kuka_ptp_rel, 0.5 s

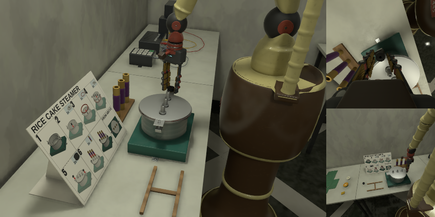R joints -11 5 43 112 -1 19 122, 419 77 175, 0 0 -100, -94 34 -1, 41. Torso joints 335. Base. Camera 141 1211 760, 22 -83 -51, -95 -30 6

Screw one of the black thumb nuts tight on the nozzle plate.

PTP_REL {A1 0.08, A2 0.04, A3 -0.05, A4 0.19, A5 0.56, A6 -0.29, A7 -59.07}
